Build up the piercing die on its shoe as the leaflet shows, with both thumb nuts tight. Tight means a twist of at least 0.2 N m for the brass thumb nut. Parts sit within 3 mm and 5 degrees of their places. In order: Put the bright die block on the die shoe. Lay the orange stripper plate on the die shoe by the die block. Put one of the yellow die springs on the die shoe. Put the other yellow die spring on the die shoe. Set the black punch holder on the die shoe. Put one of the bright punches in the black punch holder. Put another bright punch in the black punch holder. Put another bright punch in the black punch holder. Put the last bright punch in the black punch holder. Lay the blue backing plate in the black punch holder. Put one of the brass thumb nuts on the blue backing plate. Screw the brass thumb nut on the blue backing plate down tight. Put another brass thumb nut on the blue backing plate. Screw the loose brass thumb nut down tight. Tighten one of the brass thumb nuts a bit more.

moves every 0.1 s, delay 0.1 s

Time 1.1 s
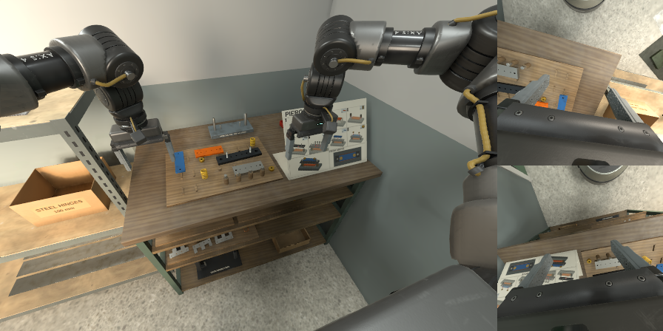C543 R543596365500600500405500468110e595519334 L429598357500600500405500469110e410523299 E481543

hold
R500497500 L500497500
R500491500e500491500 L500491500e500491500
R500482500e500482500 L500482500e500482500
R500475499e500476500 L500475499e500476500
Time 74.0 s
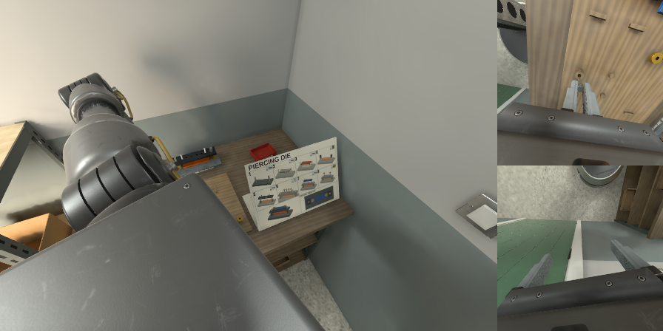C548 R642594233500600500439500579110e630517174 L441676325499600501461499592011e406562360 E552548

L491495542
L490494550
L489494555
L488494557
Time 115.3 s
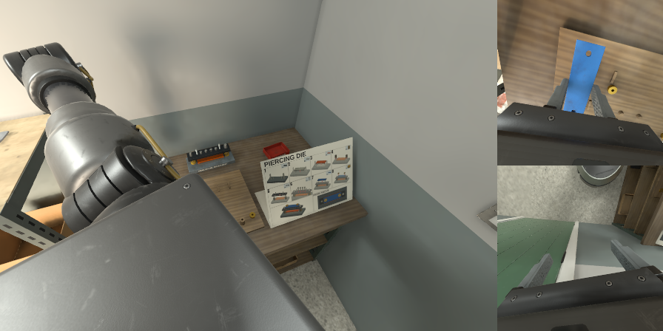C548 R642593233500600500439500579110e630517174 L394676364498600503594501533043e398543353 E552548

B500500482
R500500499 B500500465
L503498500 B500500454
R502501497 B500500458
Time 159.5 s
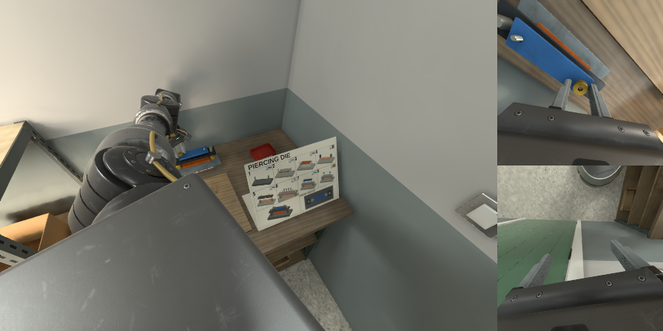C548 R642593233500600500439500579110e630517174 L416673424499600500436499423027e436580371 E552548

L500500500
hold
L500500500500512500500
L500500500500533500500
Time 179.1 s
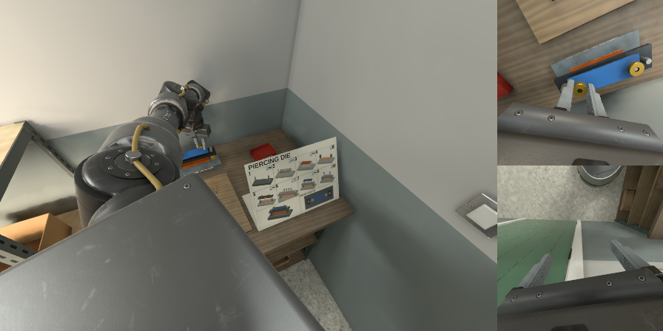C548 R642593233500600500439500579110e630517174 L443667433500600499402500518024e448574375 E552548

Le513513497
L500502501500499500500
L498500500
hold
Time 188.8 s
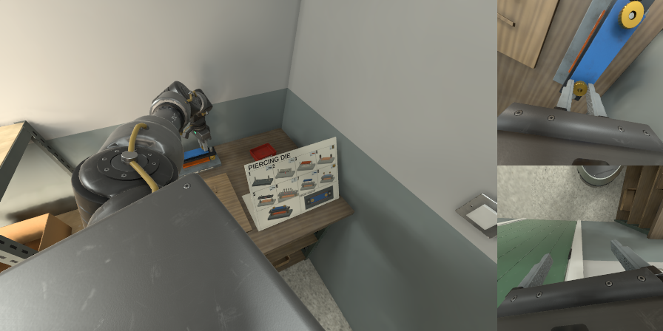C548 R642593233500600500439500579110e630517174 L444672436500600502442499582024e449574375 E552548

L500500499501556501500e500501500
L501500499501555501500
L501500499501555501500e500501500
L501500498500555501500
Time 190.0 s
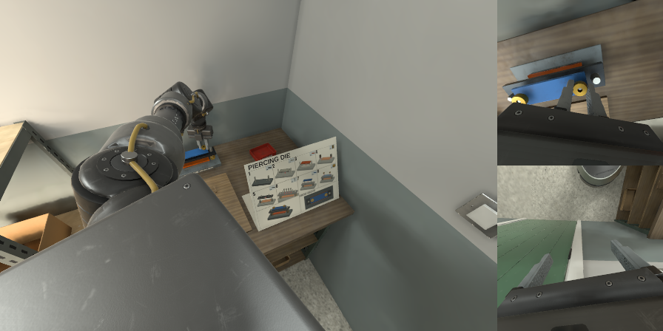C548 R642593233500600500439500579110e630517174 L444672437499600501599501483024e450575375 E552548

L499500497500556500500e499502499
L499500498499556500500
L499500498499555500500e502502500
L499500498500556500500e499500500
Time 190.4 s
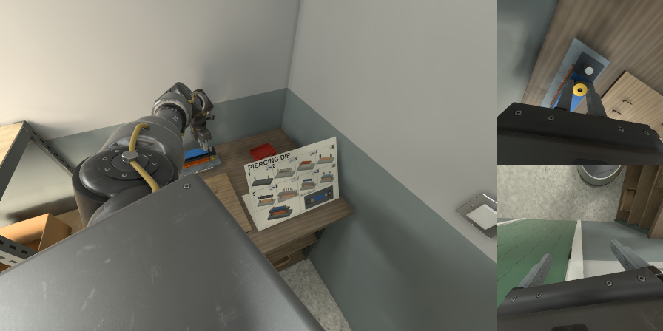C548 R642593233500600500439500579110e630517174 L444673436499600501558501418024e451575375 E552548

L499500498500555500500
L498500498500552501500
L498500498500534501500
L498500498500514500500
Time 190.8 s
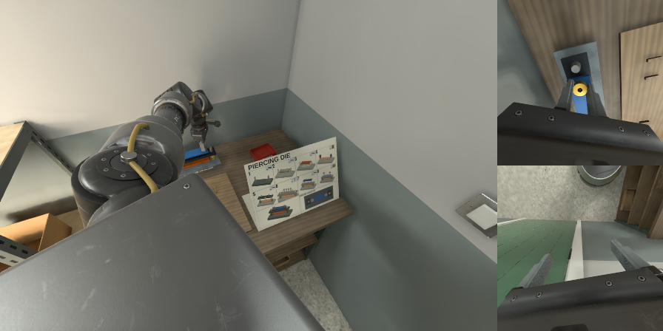C548 R642594233500600500439500579110e630517174 L444673436499600501485501401024e450574375 E552548

hold
hold
L498500498500499500514
L498500498500499500511
hold
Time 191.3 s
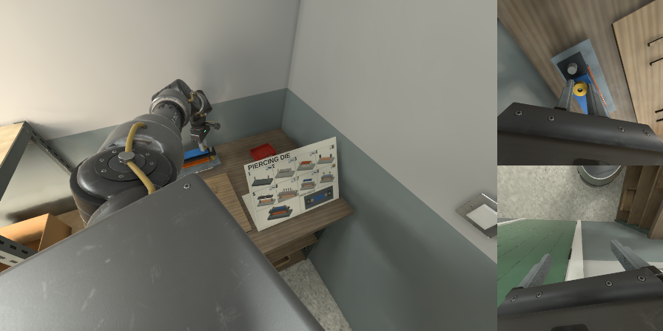C548 R642594233500600500439500579110e630517174 L444673436500600501472501404024e449573375 E552548

hold
L501500500500496500500
L502500501500478500500
L502500501500458500500e510515498
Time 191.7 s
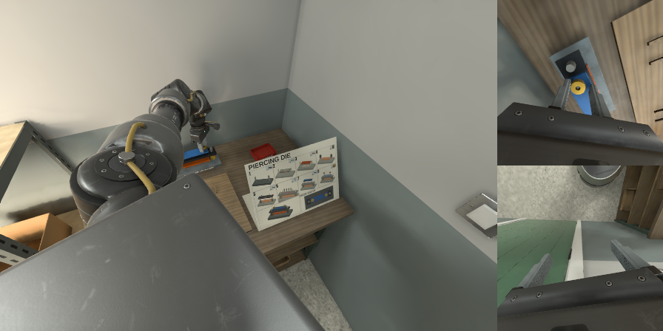C548 R642593233500600500439500579110e630517174 L444673436500600501474501403035e449573376 E552548

L500499501500447500500
L499500500500444500500
L500500500500445500500
L500500500500445500500
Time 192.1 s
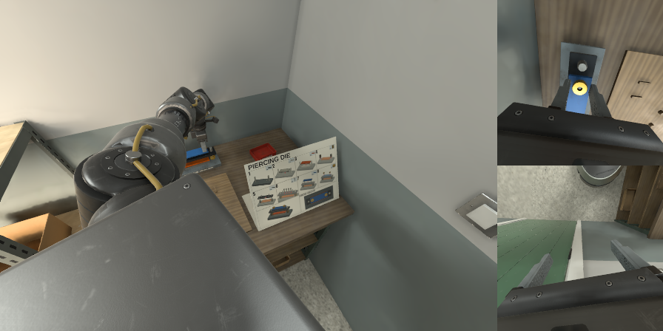C548 R642593233500600500439500579110e630517174 L443673436499600501539501408035e453579374 E552548

L501500500500444500500e505506498
L500500500500444500500e499499500
L500499500500444499500e498497501
L500499500500444499500
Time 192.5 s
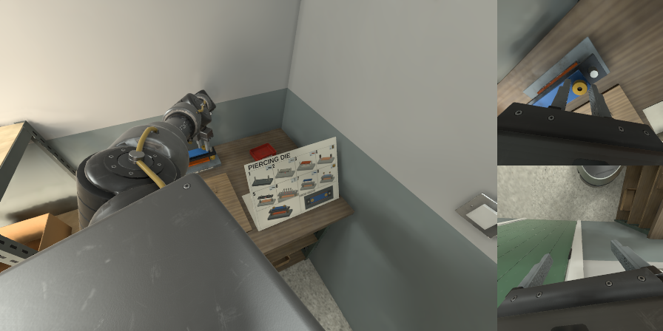C548 R642594233500600500439500579110e630517174 L444673436499600500593501462035e456582374 E552548

L500500500500444500500e500500500
L500500500500445500500
L499500500500444500500e498498501
L501500499500445500500e499499500
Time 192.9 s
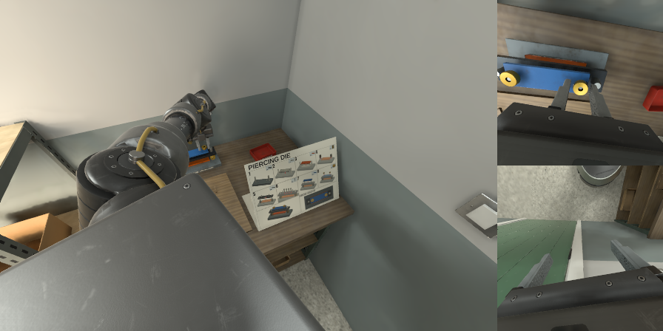C548 R642594233500600500439500579110e630517174 L444673436500600501592500539035e457583374 E552548

L500500500500445500500e498497501
L500499500500445500500e500499500
L500500500500445499500e499500500
L500500500500444499500e502502500
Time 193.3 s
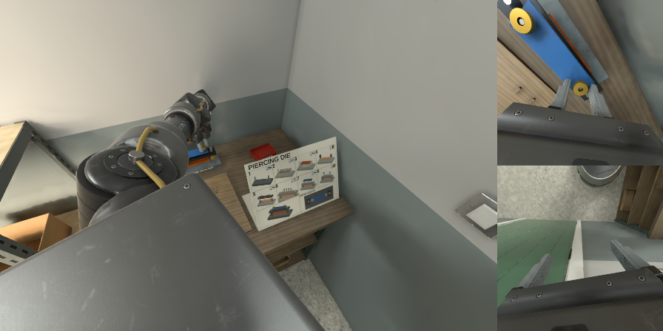C548 R642593233500600500439500579110e630517174 L444673436500600501538499593035e456582374 E552548

L499500500500445500500e500500500
L500499500500444500500e501500500
L500499500500444500500e500499500
L500500499500444499500e499500500
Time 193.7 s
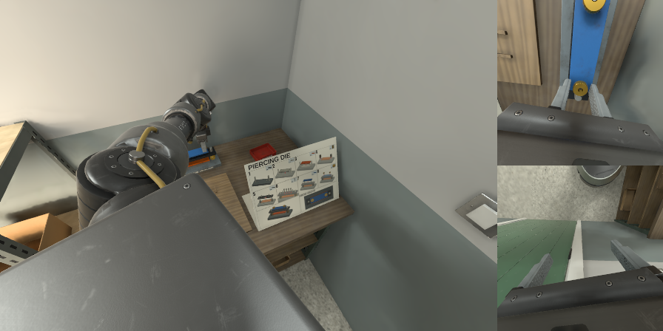C548 R642593233500600500439500579110e630517174 L443673436499600501461499592035e456582374 E552548

L500500499500445499500e500500500
L500500500500445499500e500500500
L500500500500445500500e500499500
L500500500500444500500e501501500
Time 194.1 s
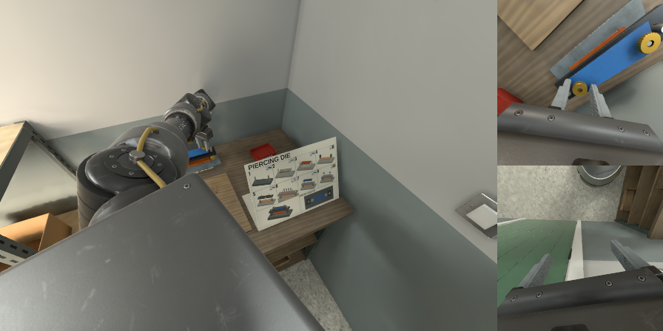C548 R642593233500600500439500579110e630517174 L444673436500600501407499538035e456582374 E552548

L500500500500444500500e500500500
L500500500500448499500
L500499500500466499500
hold
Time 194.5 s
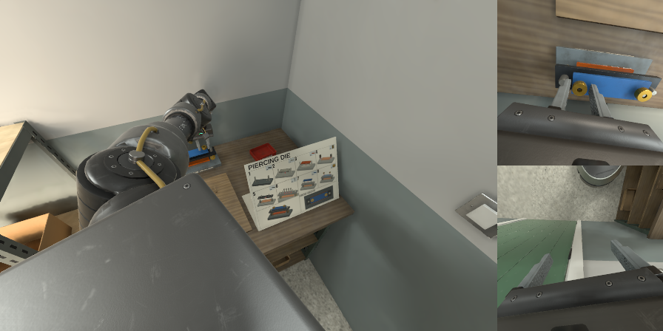C548 R642593233500600500439500579110e630517174 L443673436499600501407500463035e457583374 E552548

L500500500500498500500
L500500500500500500477
hold
hold
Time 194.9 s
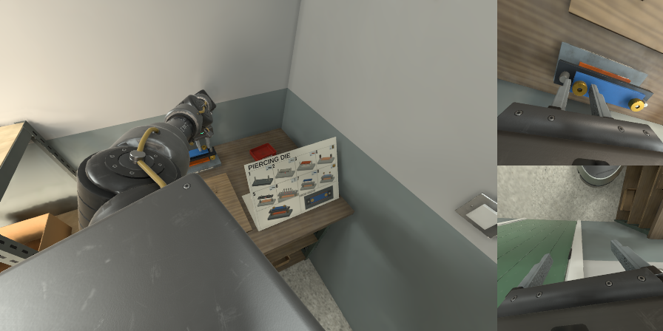C548 R642594233500600500439500579110e630517174 L444673436499600501413500451035e457583373 E552548

hold
L499500499500504500500
L499500499500522500500
L499500499500541500500
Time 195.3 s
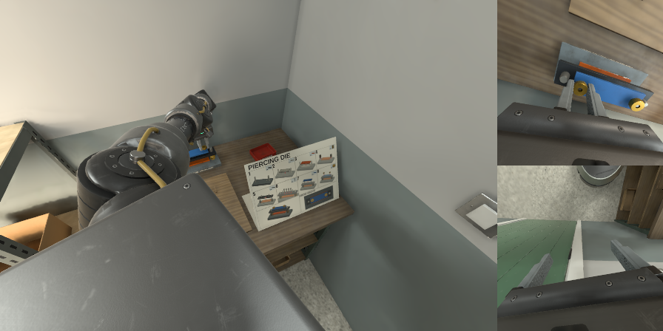C548 R642594233500600500439500579110e630517174 L444673436499600501412500453024e457583373 E552548

L500500499500553501500e486484504
L500500499500556501500
L500500499500557500500
L499500499499556500500
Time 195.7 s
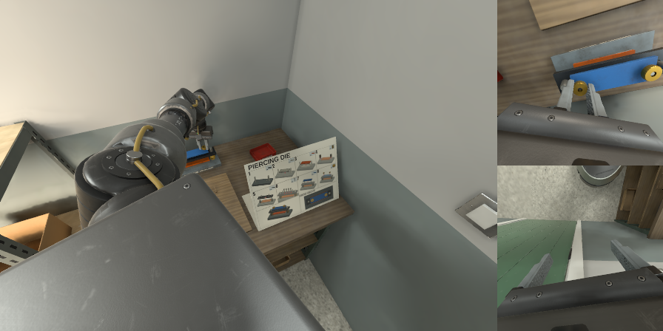C548 R642593233500600500439500579110e630517174 L444673436500600502404499527024e452577375 E552548

L500500499500555501500e496494501
L500500499500556501500
L500500499500556501500e500500500
L500500499500556501500e501502500
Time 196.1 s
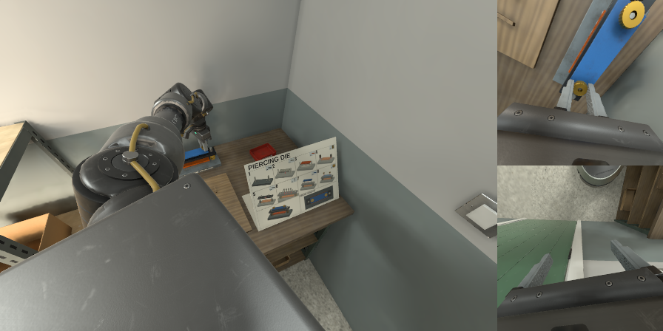C548 R642594233500600500439500579110e630517174 L444673436500600501442499582024e450575375 E552548

L500500498500556501500e501502500
L500500498500555501500
L500500498500556500500e501501500
L500500498500555500500
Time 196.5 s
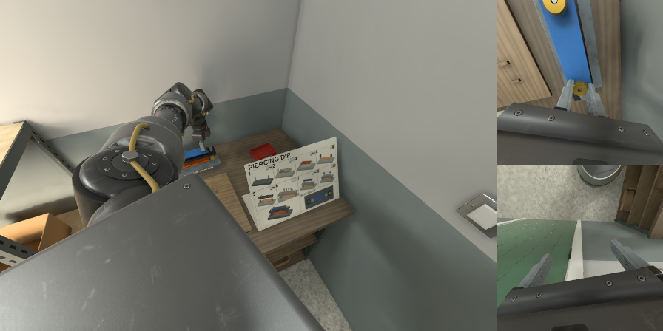C548 R642593233500600500439500579110e630517174 L444673436500600501517499598024e450575375 E552548

L500500498500556500500e501502500
L500500498500556500500
L500500498500556500500e500501500
L500500498500556500500e500501500
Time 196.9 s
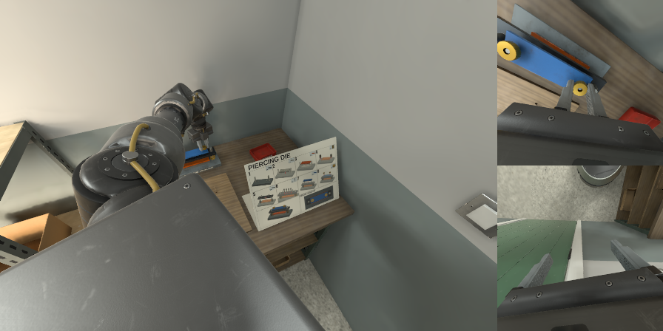C548 R642593233500600500439500579110e630517174 L444673436499600501587500549024e451575375 E552548

L500500498500555500500e500501500
L500500498500556500500e499500500
L500500498500556500500e499500500
L499500498500555500500e498500500
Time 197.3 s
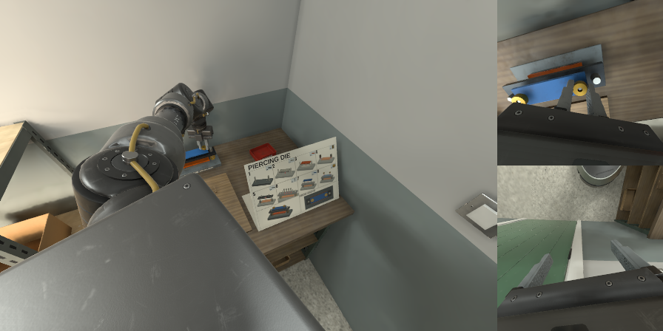C548 R642593233500600500439500579110e630517174 L444673436499600501598501483024e451576375 E552548

L499500498500556500500e498500500
L499500498499555500500
L499500498499555500500e500500500
L499500498500556500500e499501500
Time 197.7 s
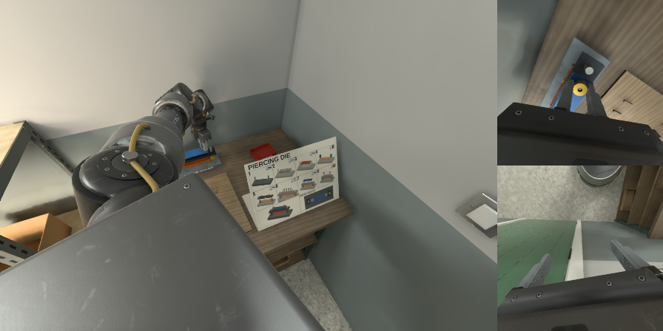C548 R642593233500600500439500579110e630517174 L444673436499600501558501418024e451575375 E552548

L499500498500556500500
L499500498500552500500
L499500498500534500500
L499500498500514500500
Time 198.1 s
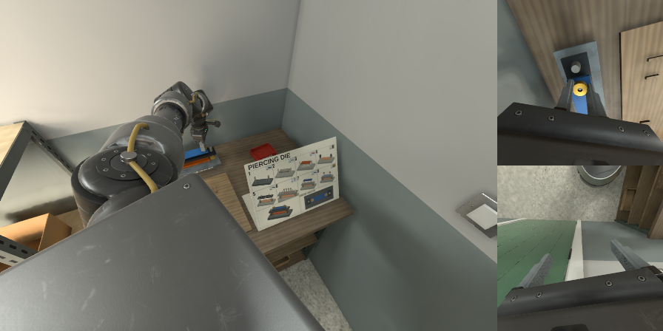C548 R642593233500600500439500579110e630517174 L444673437499600501484501401024e450574375 E552548

hold
hold
L499500498500499500514
L499500498500499500511
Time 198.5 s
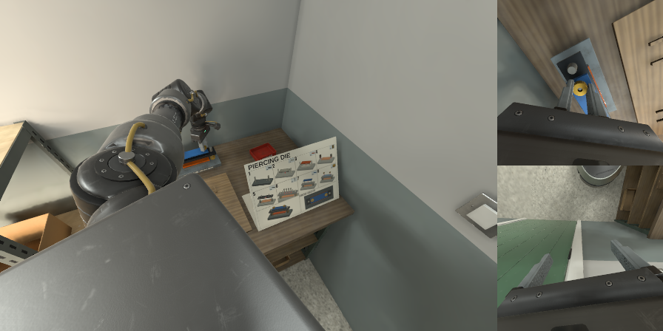C548 R642593233500600500439500579110e630517174 L444673436499600501472501404024e449573375 E552548

hold
hold
L500500501500496500500
L500500501500478500500
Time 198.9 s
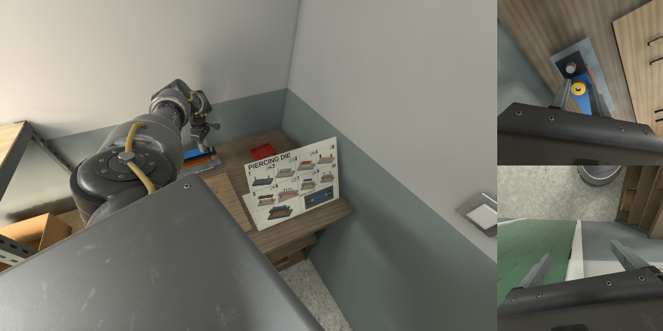C548 R642593233500600500439500579110e630517174 L444673436499600501472501404035e449573376 E552548

L501500500500458499500e507513498
L501500500500447499500
L499500500500445500500
L500500500500445500500
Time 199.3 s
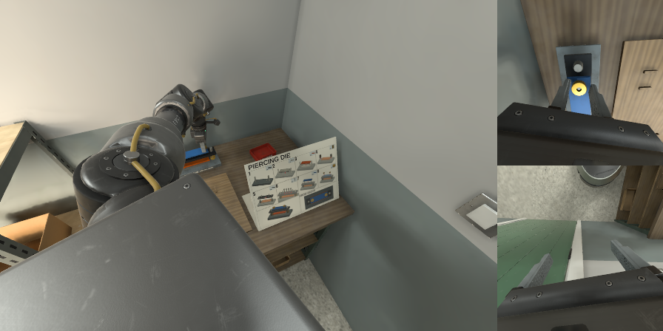C548 R642593233500600500439500579110e630517174 L444673436500600501521501402035e452577375 E552548

L500499500501444500500
L501500500501445499500e506506499
L499500500500444499500e502503499
L500500500500445499500e500500500
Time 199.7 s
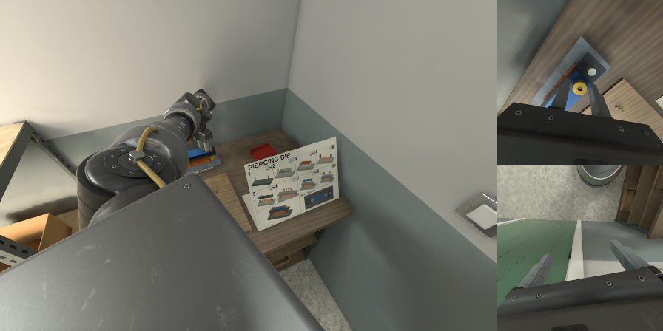C548 R642593233500600500439500579110e630517174 L444673436500600502584501445035e456582374 E552548

L500499500500445500500e499497501
L500500500500444500500
L500499500500444500500e501500500
L501500500500444499500e499499500
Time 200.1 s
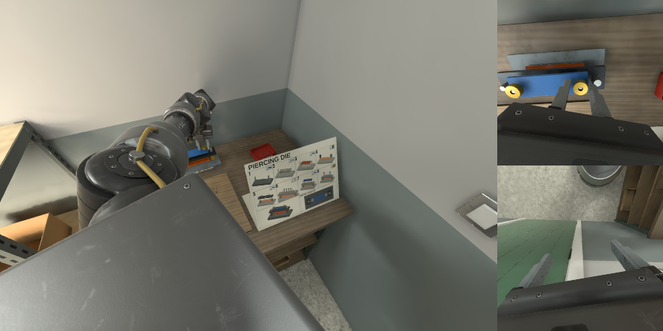C548 R642593233500600500439500579110e630517174 L444673436499600502598500520035e457582374 E552548

L500499500501445499500e498498500
L499500500500444499500e500501500
L500500500500444500500e500500500
L500500500500444500500e501500500
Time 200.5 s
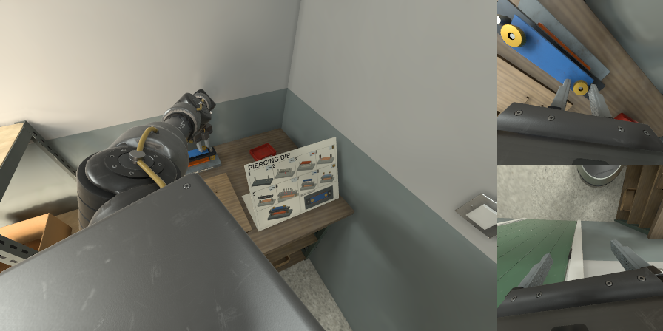C548 R642593233500600500439500579110e630517174 L443673436499600502546499589035e456582374 E552548

L500500500500444500500e501500500
L500500499500444499500e500500500
L500500499501444499500
L500499500501444499500e500500500
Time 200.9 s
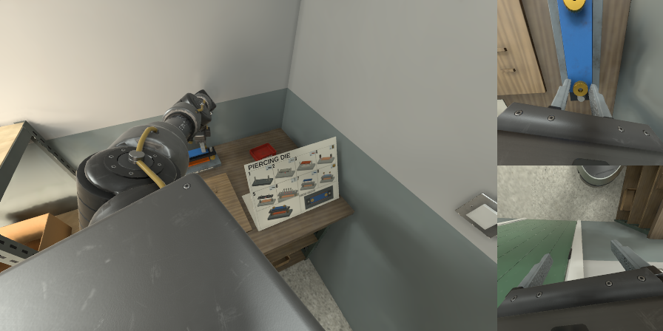C548 R642593233500600500439500579110e630517174 L444673436499600501470498595035e457583374 E552548

L500500500500444499500e498498501
L499499500500445499500e499499500
L500500499500444499500e500500500
L500500499500445500500e501501500
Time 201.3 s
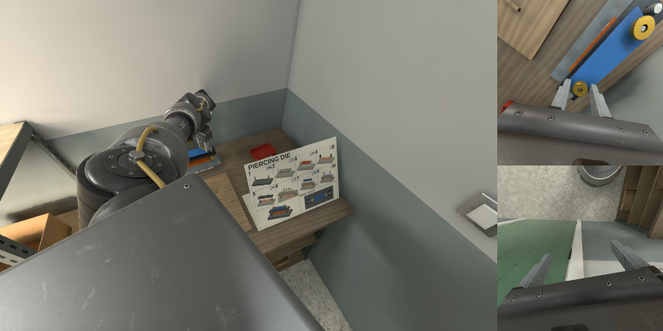C548 R642593233500600500439500579110e630517174 L444673436499600501416498554035e457582374 E552548

L500500500500444500500e500502499
L500500500500444499500e500500500
L500500500500448499500e499500500
L500500500500467499500
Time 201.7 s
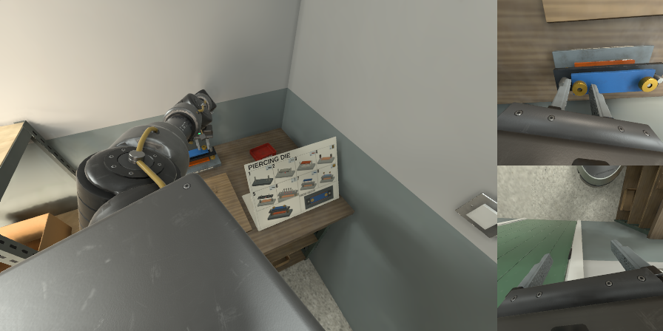C548 R642593233500600500439500579110e630517174 L444673436499600501402499479035e457583374 E552548

L500499500500486500500
hold
L500500500500500500477
hold
